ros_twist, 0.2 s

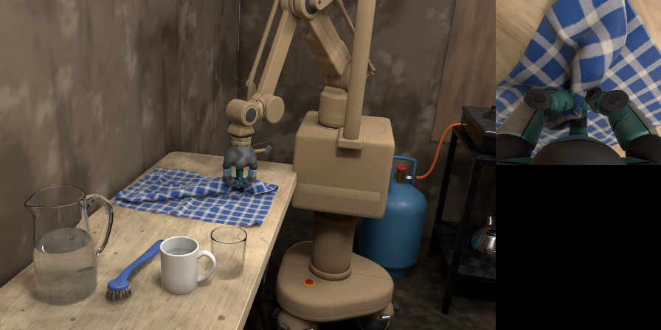R 295 426 42, 0 0 -100, -24 97 0, 4, tips 0 -13 114, 10 6 113, -10 6 113. Camera -14 1713 592, 20 -91 -35, -97 -23 4

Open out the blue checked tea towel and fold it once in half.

twist: {linear: {x: 0.010, y: -0.076, z: 0.023}, angular: {x: 0.00, y: 0.00, z: 0.13}}
gripper: {position: 0.000}
thumb: {thumb_x: 0.000, thumb_y: 0.000, thumb_z: 0.000}
index: {index_x: 0.000, index_y: 0.000, index_z: 0.000}
middle: {middle_x: 0.000, middle_y: 0.000, middle_z: 0.000}
